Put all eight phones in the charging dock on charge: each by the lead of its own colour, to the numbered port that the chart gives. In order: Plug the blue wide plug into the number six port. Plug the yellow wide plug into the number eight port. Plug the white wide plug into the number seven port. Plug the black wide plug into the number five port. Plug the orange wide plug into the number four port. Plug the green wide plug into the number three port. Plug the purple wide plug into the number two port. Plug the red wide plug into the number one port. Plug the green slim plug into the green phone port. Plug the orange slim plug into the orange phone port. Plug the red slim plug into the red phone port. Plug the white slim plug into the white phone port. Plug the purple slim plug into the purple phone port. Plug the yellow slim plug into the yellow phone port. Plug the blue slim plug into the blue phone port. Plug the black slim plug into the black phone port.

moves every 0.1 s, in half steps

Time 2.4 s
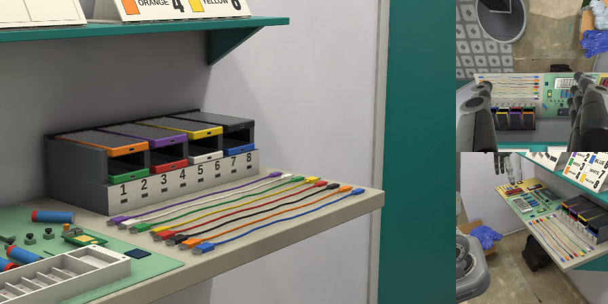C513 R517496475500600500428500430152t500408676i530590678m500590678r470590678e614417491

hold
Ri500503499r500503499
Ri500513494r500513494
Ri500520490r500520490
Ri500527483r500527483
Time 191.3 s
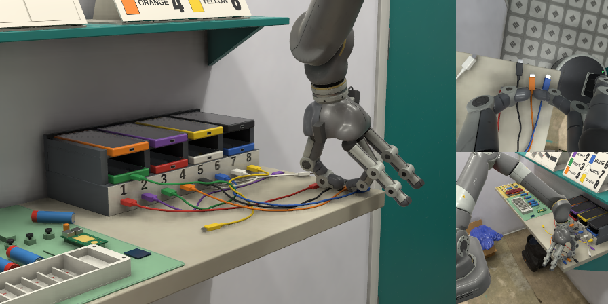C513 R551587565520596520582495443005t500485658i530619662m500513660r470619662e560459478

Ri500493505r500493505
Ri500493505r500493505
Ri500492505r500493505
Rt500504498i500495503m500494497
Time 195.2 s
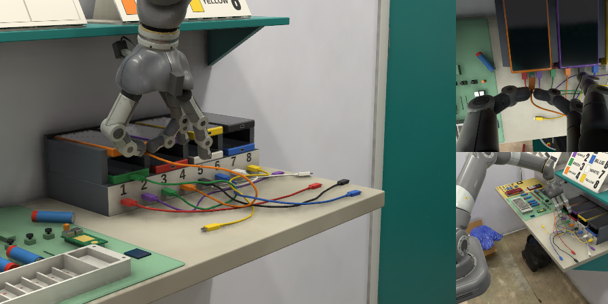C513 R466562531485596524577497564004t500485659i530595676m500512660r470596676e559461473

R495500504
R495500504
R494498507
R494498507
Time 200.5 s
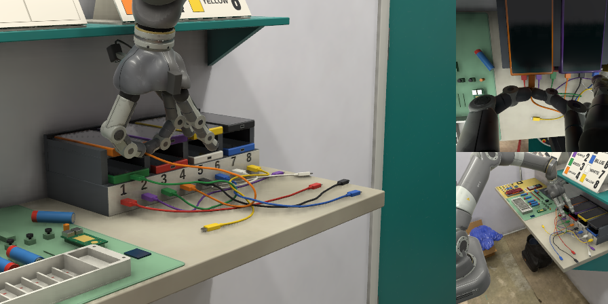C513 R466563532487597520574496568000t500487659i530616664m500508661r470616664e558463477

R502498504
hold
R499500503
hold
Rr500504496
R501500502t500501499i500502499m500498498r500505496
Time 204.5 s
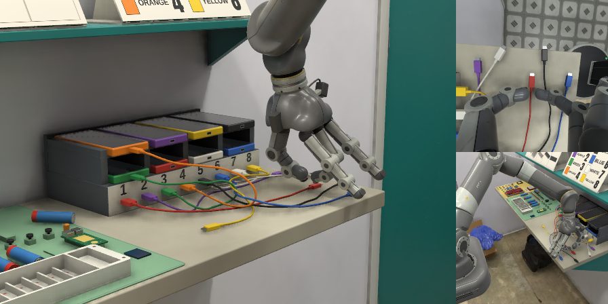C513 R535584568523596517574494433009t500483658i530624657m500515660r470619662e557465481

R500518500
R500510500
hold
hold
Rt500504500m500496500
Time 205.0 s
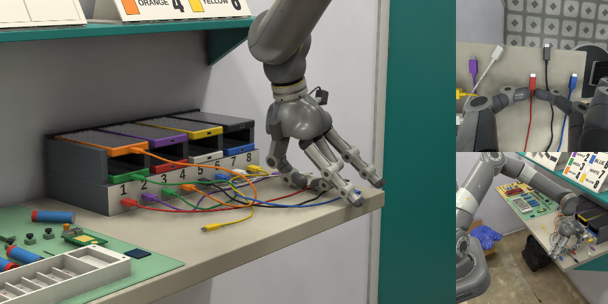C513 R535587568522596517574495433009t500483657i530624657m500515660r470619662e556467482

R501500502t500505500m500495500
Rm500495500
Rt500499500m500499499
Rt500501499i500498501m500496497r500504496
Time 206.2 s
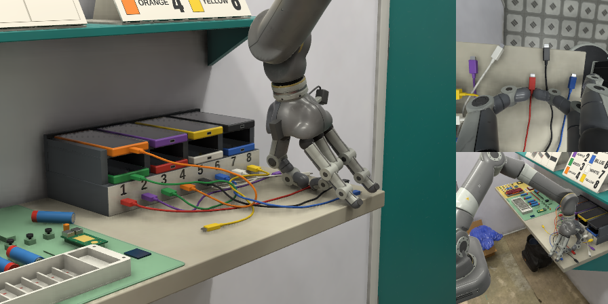C513 R535586568522596517574494434004t500485658i530609669m500512660r470612667e556466482

R498466501502496499500t500512493i500502499m500481489r500499501
R494452496500488500500i500501499r500499500
R482458488500466500500i500499501r500501499
R471472478500444500500t500513492i500498501r500499500
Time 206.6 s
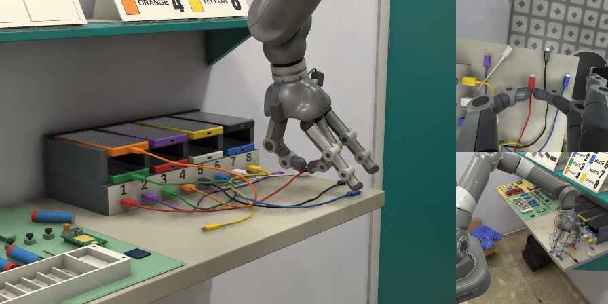C513 R533578567520596520583495444004t500485659i530610669m500512660r470608670e559460478

R463478475500432500500i500496502r500494503
R460478473501430502500
R450480469501430502500i500495503r500493504
R438484461500430500500i500494503r500493504
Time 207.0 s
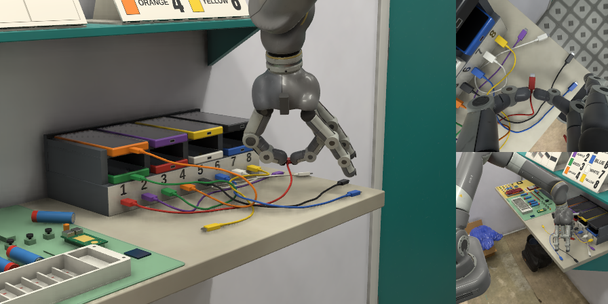C513 R523573561506596527600495495004t500485659i530605671m500512661r470603673e565452474

R420490451498430501500
R408494444499434503500
R403496441501442502500i500496502
R400498445501450502500e493506509
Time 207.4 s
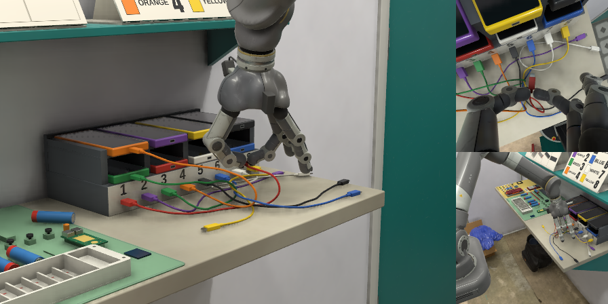C513 R506572551493596527592496540004t500485659i530600674m500512661r470598676e567449474

R406502464498458501500i500496502r500499500e485516522
R416506488498470501500e477528527
R438508507499484503500m500480488r500499500e478528529
R462508518499494503500i500498500r500498500e484522524
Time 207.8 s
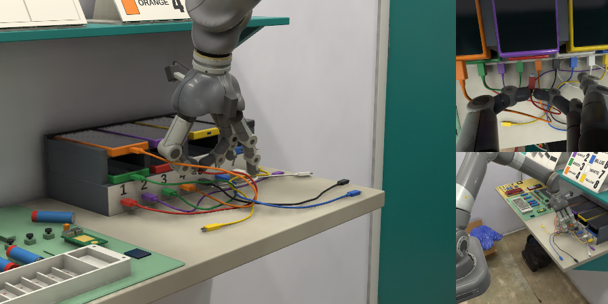C513 R485573544486596523576495564004t500485659i530596676m500512661r470596676e563455479

R483504516499498503500e491512515
hold
R500498500
hold
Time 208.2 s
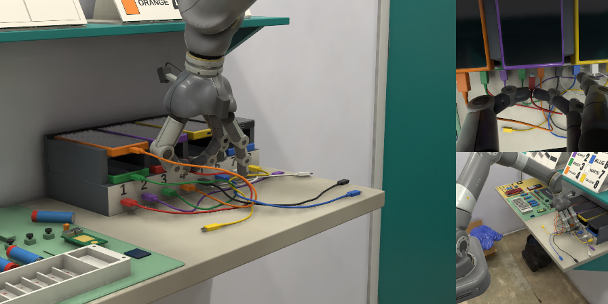C513 R483573546485596523576496565004t500485659i530594676m500512661r470594676e562456480

hold
hold
hold
R495500504492502508500
R492502508487504514500
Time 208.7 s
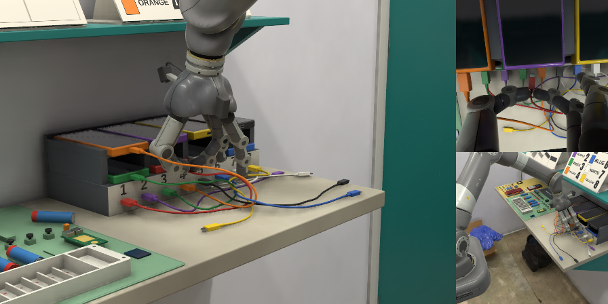C513 R482573546483596521576499565004t500485659i530594676m500512661r470594676e562455482

R494500511491502510500
R494500507
R493498503
R496500506
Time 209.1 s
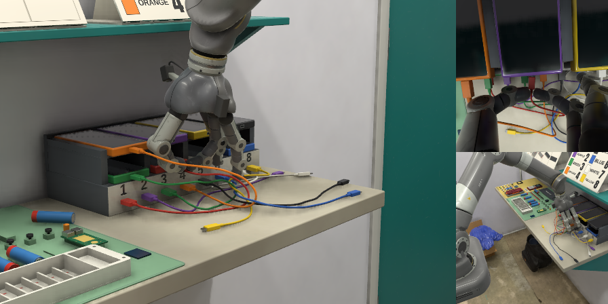C513 R480573548479596517577505564004t500485659i530594676m500512661r470594676e563455486

R497500508
R495500509
R493500509
R491500510
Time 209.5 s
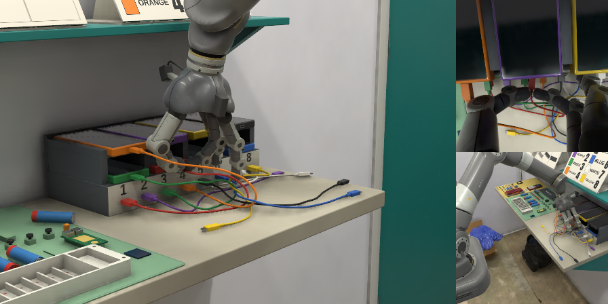C513 R480573548479596517576505564004t500485659i530594676m500512661r470594676e562455487

hold
hold
hold
R499500503t500510494m500484491
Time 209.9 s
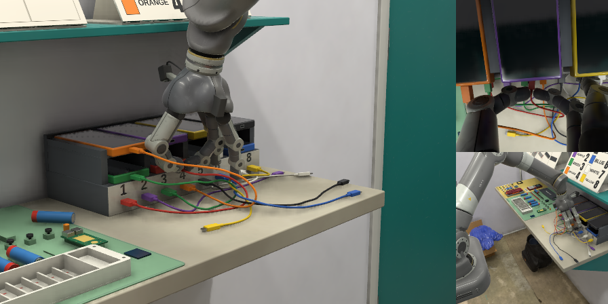C513 R479574549479596517577505564004t500485659i530594676m500512661r470594676e562456487

R502500499t500503498m500494497
Rt500499500m500501500
R503500497t500498500m500502500
R508500492502498495500t500496500m500504500
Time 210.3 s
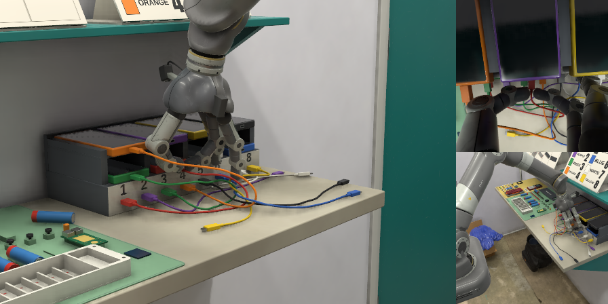C513 R480574549479596517577505564005t500484659i530594676m500513661r470594676e562455487

R512500488503494492500t500495500i500507497m500506500r500507497
R510504493504494489500i500519490r500515492
R508508503506494489500t500498499i500520489r500521488
Ri500519488r500519488
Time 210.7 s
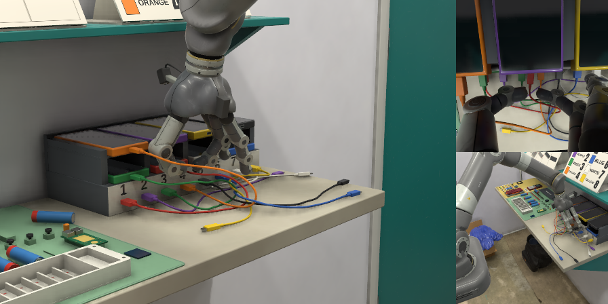C513 R482574548485597520574497567015t500480658i530610668m500518661r470608669e561457484

Ri500513490m500500499r500515490
Ri500508493r500509493
Ri500505496
Rt500504500i500503497m500496500r500503497
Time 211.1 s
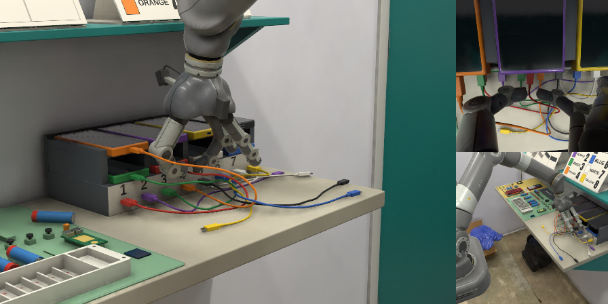C513 R482575548486597520574497568015t500480658i530622659m500518660r470623659e561457484

Rt500505500m500495500
R502500499r500501499
Rt500504500m500495500
Rt500503500m500495500
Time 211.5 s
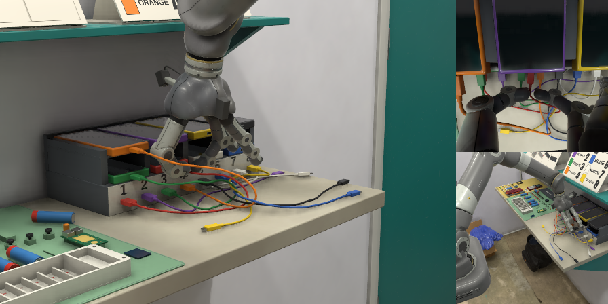C513 R482575547486597520574497568005t500484658i530624657m500513660r470625657e561457483

Rt500503500m500495500
Rt500504500m500495500
Rt500504500m500495500
Rt500504500m500495500
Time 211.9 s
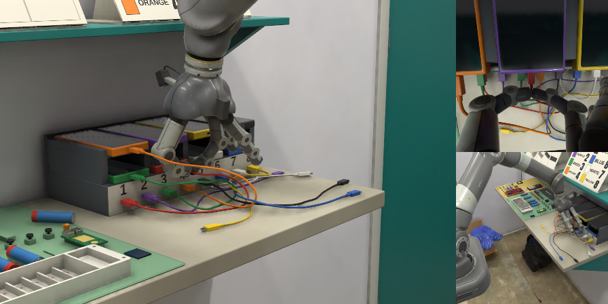C513 R482575547486597520574497568000t500487658i530624657m500508661r470625657e561457483

R497498503t500505499m500494499
R492496508t500502498i500499502m500496497r500498502
R491496510t500503498i500497503m500495497r500495504
R490496511500500500500i500495505r500494505
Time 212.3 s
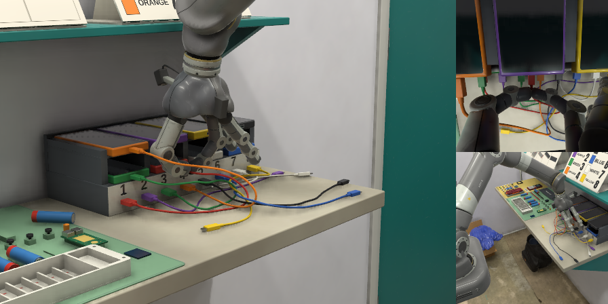C513 R482574548486597520574497568000t500488659i530624657m500508662r470624658e561458484

R488496512i500494505r500494505
R486498513
R486498513i500498501r500497502
R486498513i500498502
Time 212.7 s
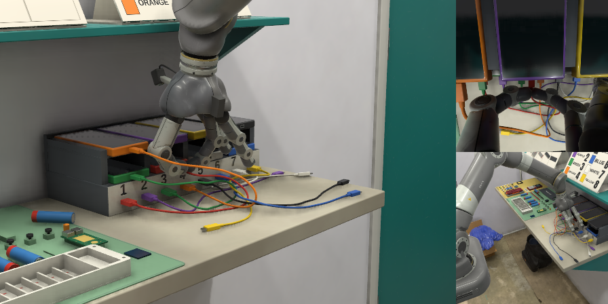C513 R481574549486597520573496568000t500488659i530618663m500508661r470617663e560459485

Rr500499501
hold
R494496507i500502498
R501496502
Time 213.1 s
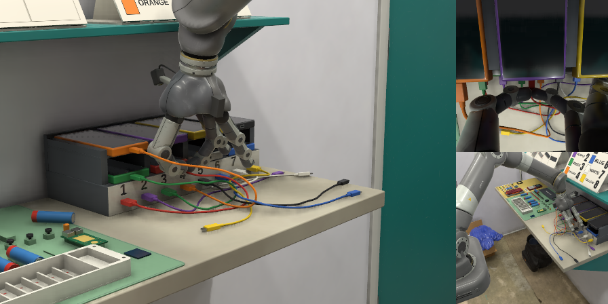C513 R481574549486597520573496568000t500488659i530617664m500508661r470616664e560459485

R501498502
hold
hold
R501498502t500503498i500503497m500496498r500500499
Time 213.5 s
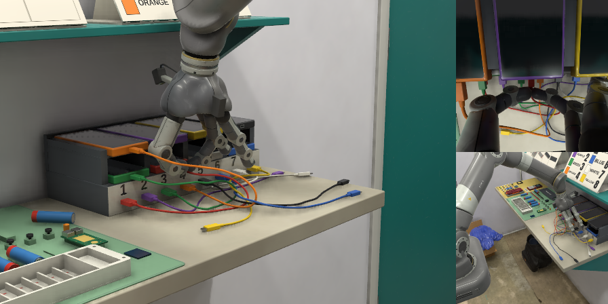C513 R481574549486597520573497568000t500487659i530615665m500508661r470616664e560458485

R502498499t500499498i500507494m500500498r500504497
R503496497t500496498i500508493m500505498r500508493
R506492493t500495499m500507499r500508493
R517478484i500507494
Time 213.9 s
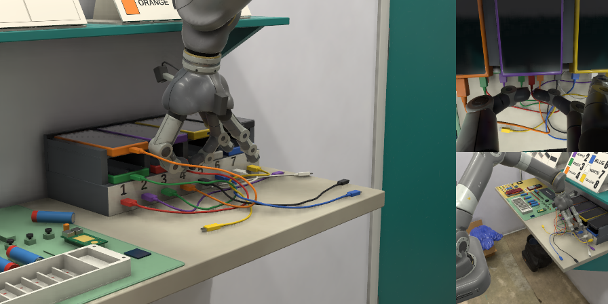C513 R482573548486597520574497568006t500484658i530618663m500513660r470623658e561457484

R532462478500502500500i500507494
R549450483497518499500t500499500
R565452494492538497500i500505496
R571470518488558497500i500502498
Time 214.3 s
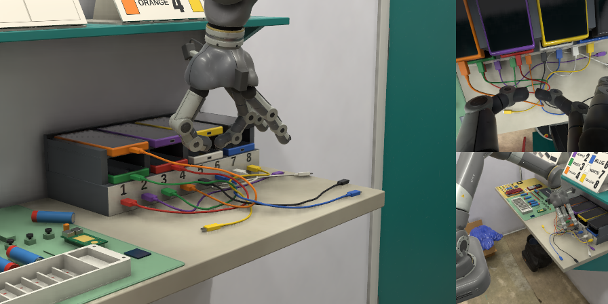C513 R494563545490598519586499552009t500482658i530624658m500515660r470624657e568448479

R572490541486572497500
R570500552485578496500
R569504555483580496500
R567510560484578498500
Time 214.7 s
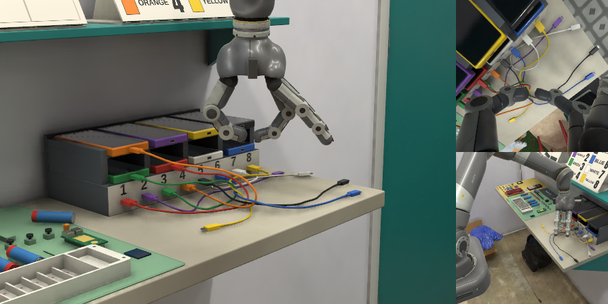C513 R510563556500599510600500494010t500482658i530625657m500515660r470624657e568447483

R568516567486576502500
R562522569486576504500
R561528572488574503500
R558534575489572505500
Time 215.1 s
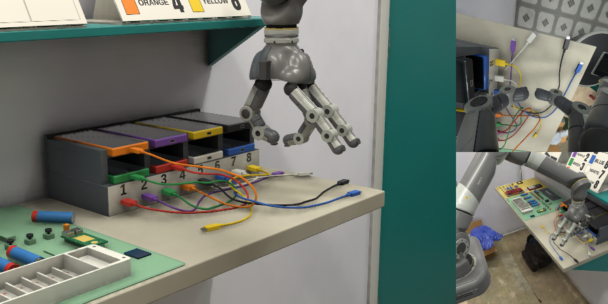C513 R524568572501600500579499439010t500482658i530625657m500515660r470625657e566451495

R556536574488570507500
R553536573491568508500
R547536569492562508500
R535528552494546507500
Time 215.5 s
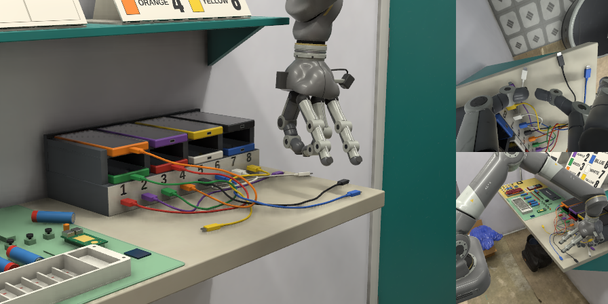C513 R534576587493600494540497408010t500482658i530625657m500515660r470624657e566456510

R524518535495530504500
R512508517499516503500
R502504506
R500500500
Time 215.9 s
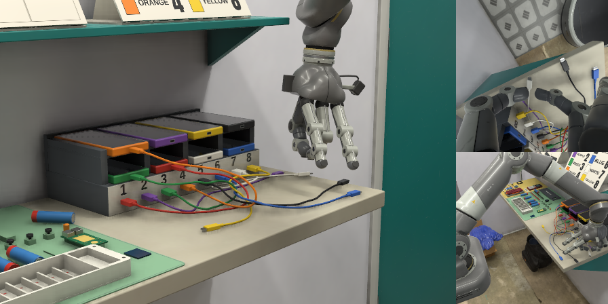C513 R536578591491599493530497405010t500482658i530625657m500515660r470625657e567458514

hold
hold
R497516503
R493534505
R493540505
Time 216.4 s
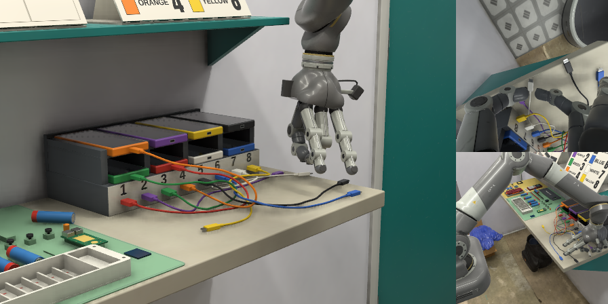C513 R536582591491599494531497405010t500482658i530625657m500515660r470625657e566460516

R496534502
R500520500
R500510500
hold
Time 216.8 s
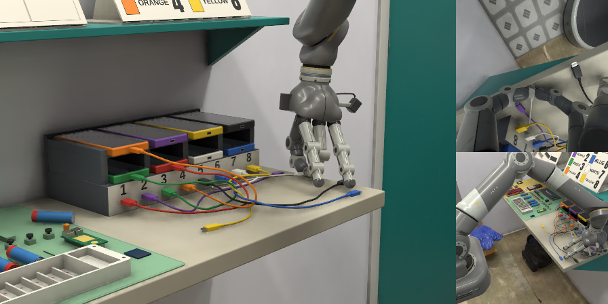C513 R535587591491599494531497405010t500482658i530625657m500515660r470625657e565464517

hold
hold
hold
Rt500505500m500495500
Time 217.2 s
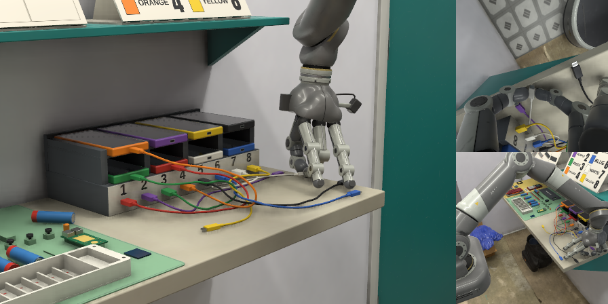C513 R535587591491599494531497405010t500482658i530625657m500515660r470625657e565464517

hold
Rt500500499m500499500
Rt500501498i500498502m500497497r500498502
Ri500493506m500496497r500495504
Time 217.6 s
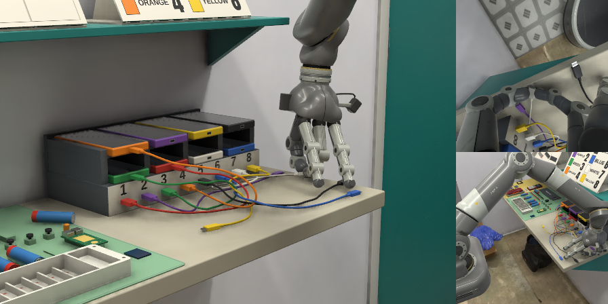C513 R535587591491599494531497405007t500484658i530624657m500514660r470624657e565463517

Rt500503499m500496498r500494505
R500498500i500493506r500493506
R500492500i500493505r500494505
R500484500r500493505
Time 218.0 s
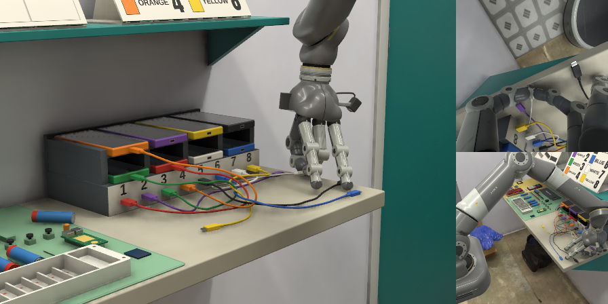C513 R535586591491599494531497405004t500484658i530616665m500512659r470617663e565463517

R500474500m500497499r500492505
R502476499i500495503r500492505
hold
Ri500495503r500496503
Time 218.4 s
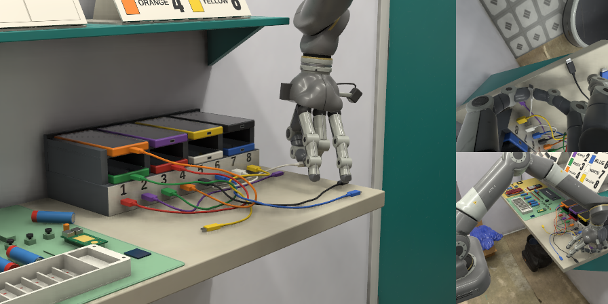C513 R535582591491599494531497405004t500484658i530609669m500512659r470608669e566461516

hold
hold
R498500486497514499500
R498500470497528497500
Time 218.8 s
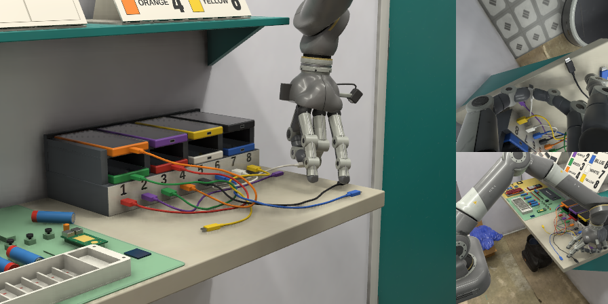C513 R535582591491599494529497404004t500484658i530607670m500512659r470606671e566460515

R496498456497538497500
R495498448495546498500
R497500447495548498500
R497502447495548498500
